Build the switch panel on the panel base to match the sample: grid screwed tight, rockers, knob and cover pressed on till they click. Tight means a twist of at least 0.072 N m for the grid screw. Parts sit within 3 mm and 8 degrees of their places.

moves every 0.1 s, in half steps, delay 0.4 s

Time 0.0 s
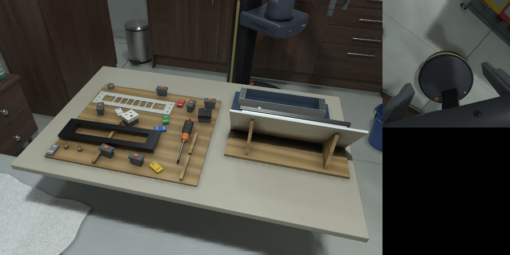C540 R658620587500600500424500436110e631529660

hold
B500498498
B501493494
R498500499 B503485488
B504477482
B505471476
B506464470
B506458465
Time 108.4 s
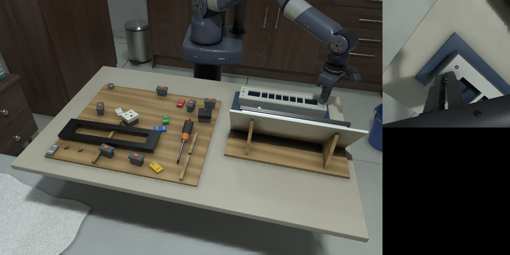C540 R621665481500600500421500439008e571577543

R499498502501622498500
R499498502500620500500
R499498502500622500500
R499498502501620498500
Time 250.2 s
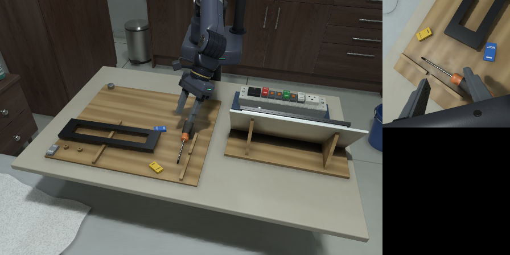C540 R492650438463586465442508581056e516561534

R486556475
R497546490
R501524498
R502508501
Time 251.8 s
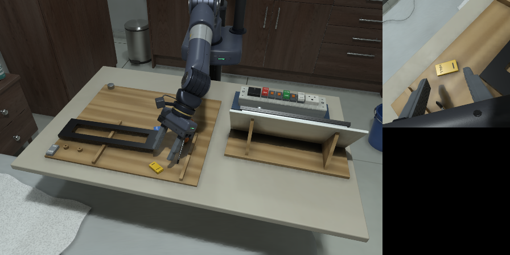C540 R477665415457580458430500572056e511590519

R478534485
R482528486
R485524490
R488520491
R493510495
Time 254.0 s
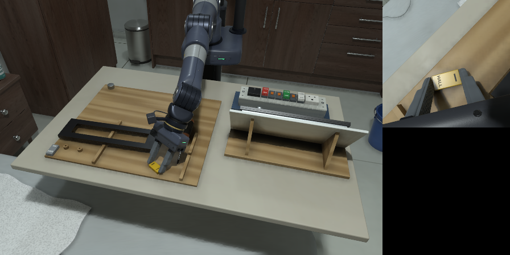C540 R472674410459582460430500572042e507610515

R530416544524454494500
R540448561519456495500
R550466576517456496500
R558484592517454494500
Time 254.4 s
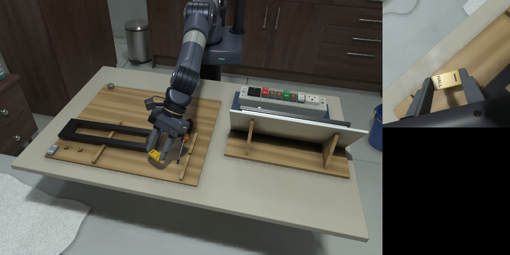C540 R473659411464585460422497562042e507599517

R566494604516454493500
R570498610514452493500
R574498607512452492500
R578500602510452491500
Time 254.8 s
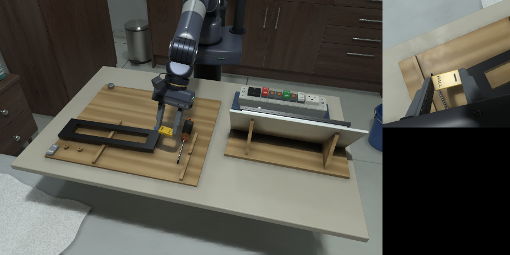C540 R483648425480591463406492532042e507576525

R584500598507450492500
R590498592506448491500
R597498586502448490500
R605498578500448489500
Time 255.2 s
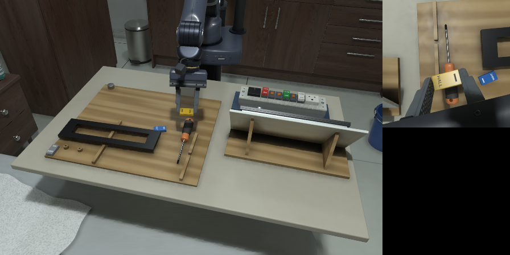C540 R500648450500595468400497492042e510552542

R608498569498448488500
R615498563496448488500
R619496554493450486500
R622496546491452486500
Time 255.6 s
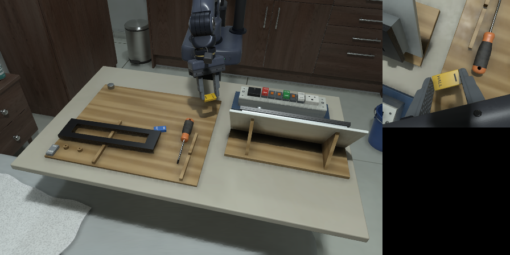C540 R521648469517595473411503455042e515543553

R622496540491452486500
R623496538488452487500
R625496537484454485500
R622498535483456484500
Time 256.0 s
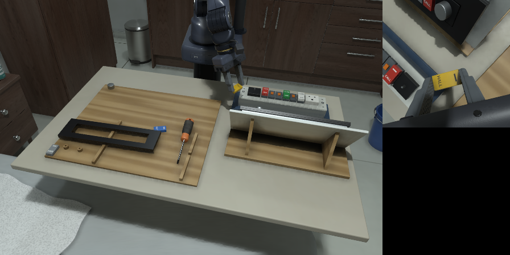C540 R546647481535591477434507425042e522539558

R604506531484462485500
R569522521491476490500
R533530509496490494500
R512520503
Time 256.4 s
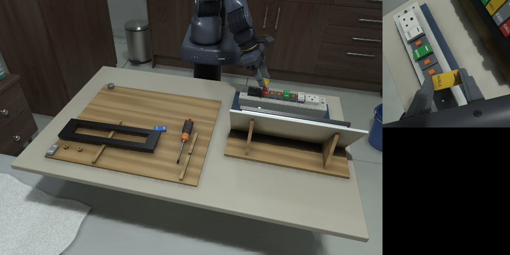C540 R572647489550585483463502407042e529540559

hold
hold
hold
R502522501
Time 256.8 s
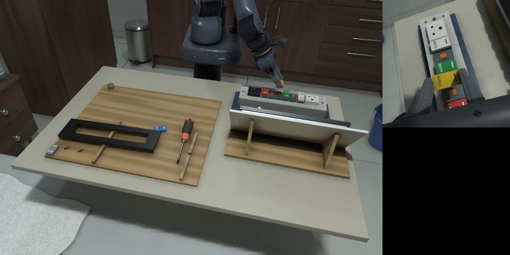C540 R582651491556581485474499403042e533542556

R504544500499500502500
R504542501
R501528503
R497520501500500500500
R497518501
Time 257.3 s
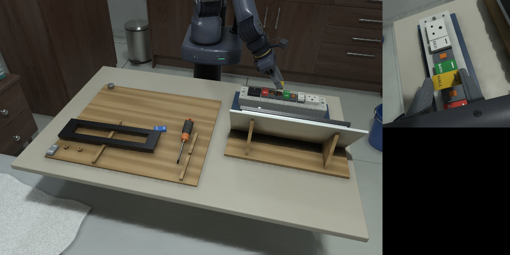C540 R582653491556581485474499403042e534543555

hold
hold
R497504501
R497500501501500503514
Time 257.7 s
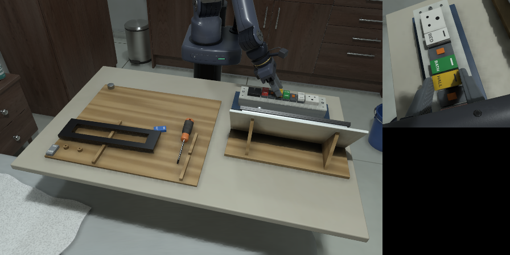C540 R583661491555582484474499403042e536547550

R499498502499500502510
hold
hold
R497498501
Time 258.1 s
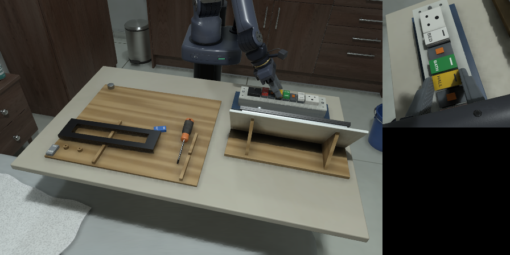C540 R583661491556581485474500403042e536547550

hold
hold
hold
R497464501504504501500
R487432499507510503503
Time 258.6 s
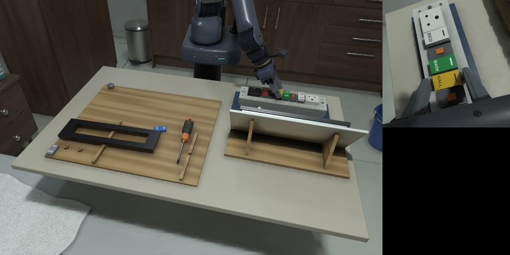C540 R583661491555582484474499403052e536547550

R449434486516520509500
R412458473523530511500
R387480464525534514500
R382498462523534513500
R376506459520534514500
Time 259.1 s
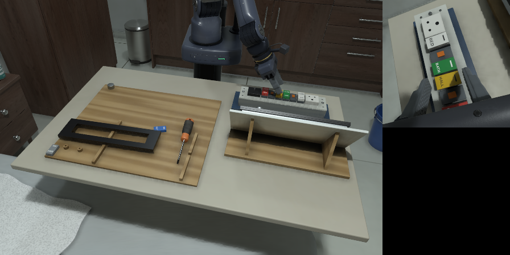C540 R582654491554583485471501404054e534543554

R376506461518534514500
R376506461518534514500
R379506463517534516500
R379504463516534515500
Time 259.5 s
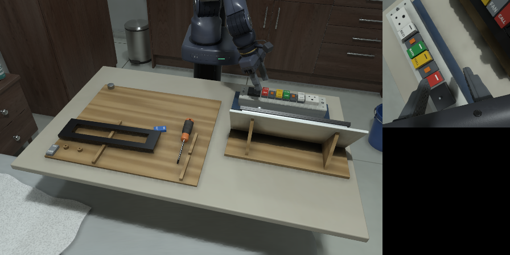C540 R561649484543590488449513415055e526542555

R377504462513534516500
R379506463513534516500
R379504463511536515500
R377504462510536517500
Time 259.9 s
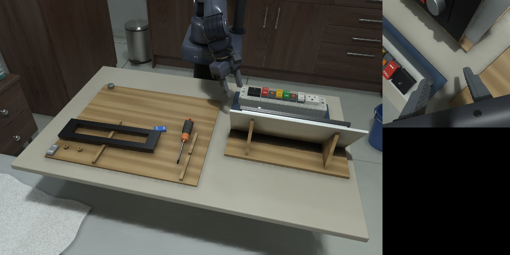C540 R534650475531595492428518433055e518546549

R377504462509536516500
R379508463508536518500
R385512465506536517500
R408530472505528515500
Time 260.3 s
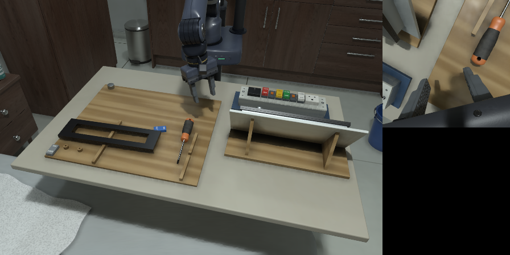C540 R508651467518598495411514456055e509552542

R433550480503520510500
R465554490500510504500
R486546497
R498526499499500502500
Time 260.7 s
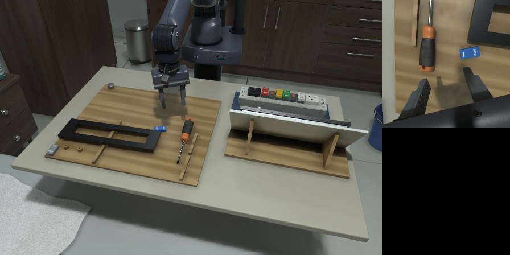C540 R482653459505600499402505482055e500563535

R500508500
hold
hold
hold
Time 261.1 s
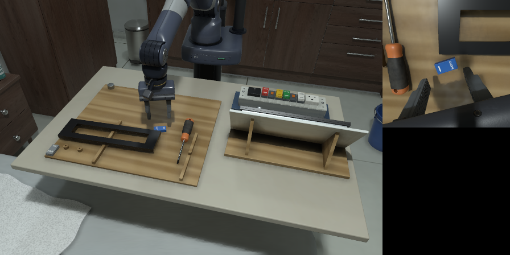C540 R472664456501600500400501491055e496573529

R499498502500496500500
R500498500500492500500
hold
hold
hold
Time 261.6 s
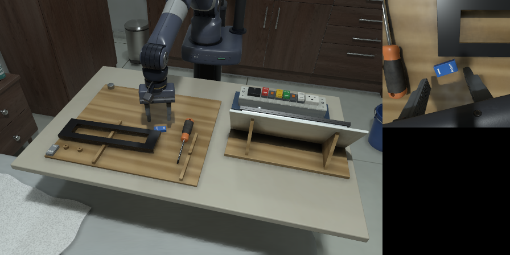C540 R472664456500600500400500491055e496573529

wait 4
R501498503500498500500
hold
hold
hold
R499524502
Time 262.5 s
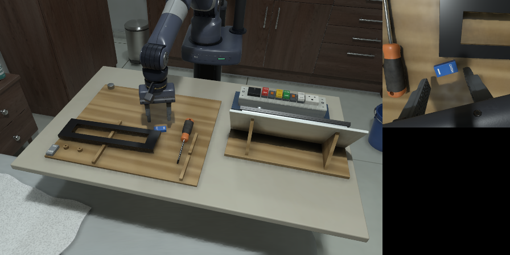C540 R472664455500600500401500488055e496573529

R499548502
R499554502
R499542502
R499524502
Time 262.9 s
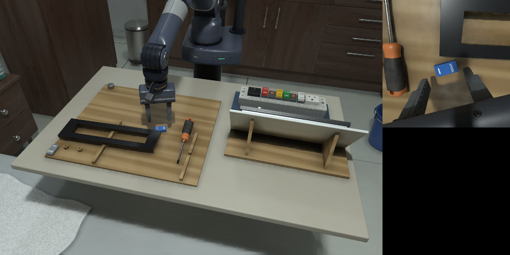C540 R473665455500600500401500487055e496573529

hold
hold
R499498502498498499460
R499498502498498499460
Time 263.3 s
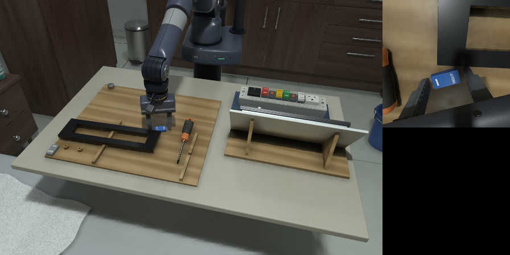C540 R472676455500600500401500487055e495578527

R501498503500500500460
R501498503500500500460
R501498503500500500490
R499498502500500500490
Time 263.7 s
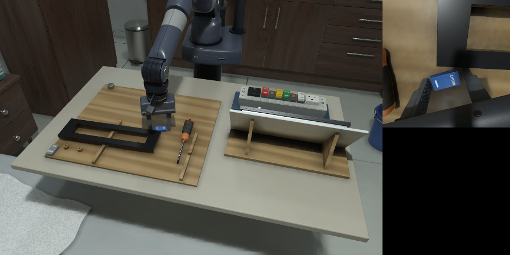C540 R472676455500600500401500486047e495578527

R500498500500500500490
hold
hold
hold
hold
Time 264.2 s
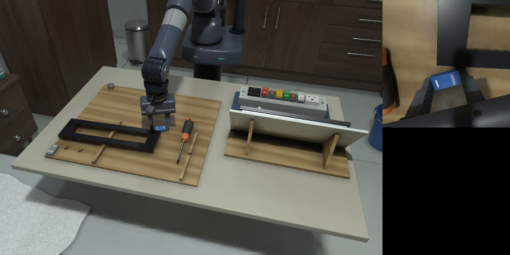C540 R472676455500600500401500486043e495578527

R499468502
R501434503500506500500
R508404507500524500500
R521398513500542500500
R549406524500552500500
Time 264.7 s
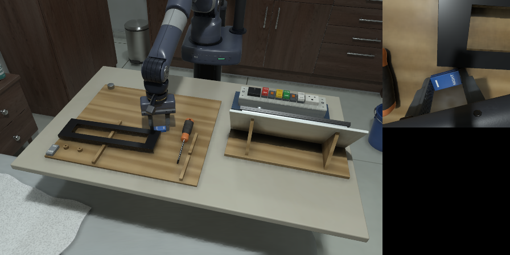C540 R473675455500600500401500486043e495578527

R578432537500556500500
R596464547500552500500
R602484551500548500500
R606496553501546498500
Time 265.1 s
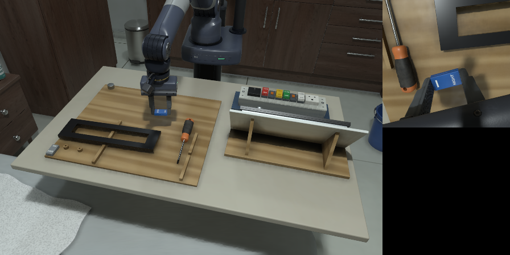C540 R476655457500600499400500508043e497568532

R606496553501544498500
R607496549501544498500
R607496545501544498500
R610498542500546500500
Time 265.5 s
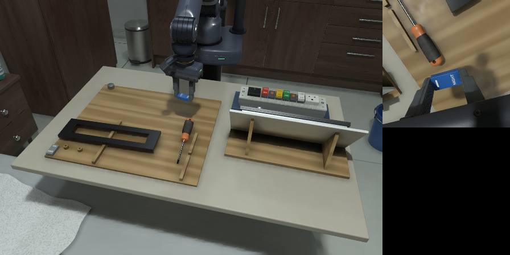C540 R497649467499600499411500545043e508554541

R614496539498546499500
R613496534499546497500
R611498529501546498500
R615498524501546498500
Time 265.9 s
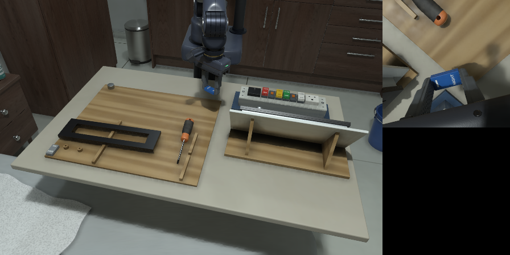C540 R520648477499600500430500572043e518546548

R617496519499544497500
R615496513498544499500
R613498513500544500500
R614498511501544498500
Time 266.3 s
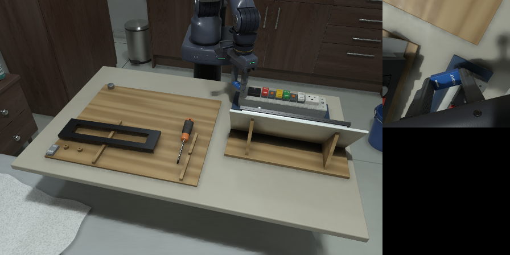C540 R545648484499600500459500591043e529544553

R617496510499546497500
R610500509499544497500
R600504508499540497500
R571518507501528498500
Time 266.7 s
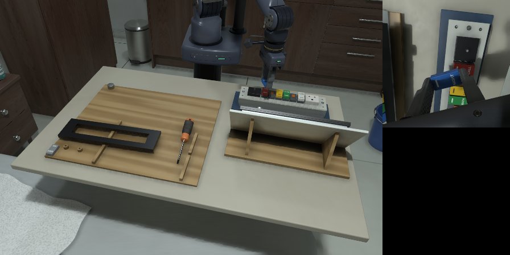C540 R570648486499600500491500600043e540546553

R535528505500514500500
R510522502
R502506501
hold
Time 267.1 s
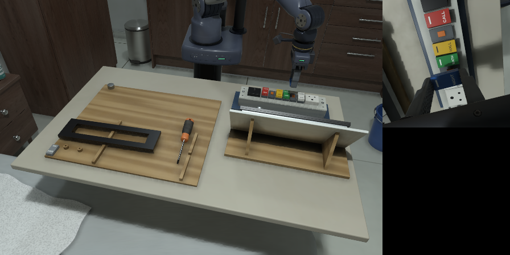C540 R593648488499600499521501598043e552551552

hold
hold
hold
R496500500
hold
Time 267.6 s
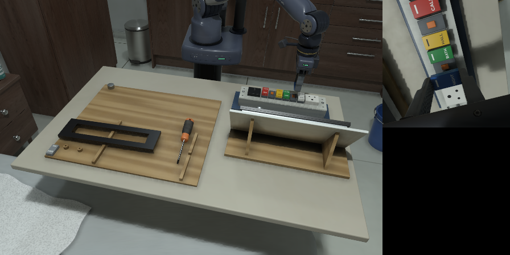C540 R596652488499600499525501597043e555555551

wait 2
R497522503
R492542503501500503500
R492542503
R497528501
R497520501
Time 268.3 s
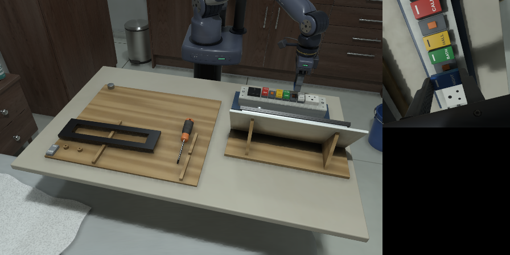C540 R596652488499600499525501597043e555555551

R499516502
R499510502
hold
hold
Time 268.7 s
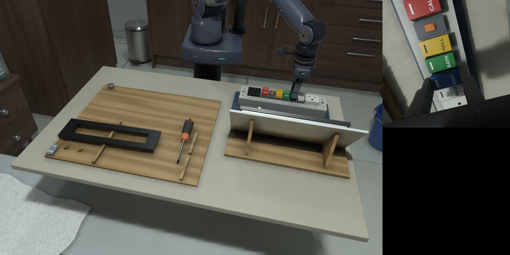C540 R595661488498600500525500597043e557558548

R499502502
R499500502500500500514
R499500502500500500510
hold
R497496501
hold
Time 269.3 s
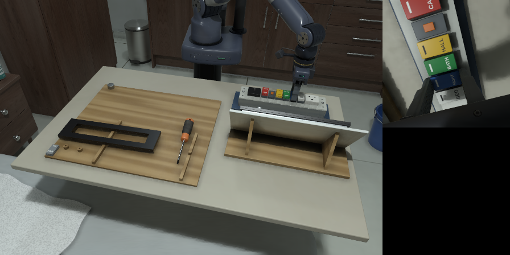C540 R595662488498600500525500597043e557559548

hold
hold
R499468502
R499438502
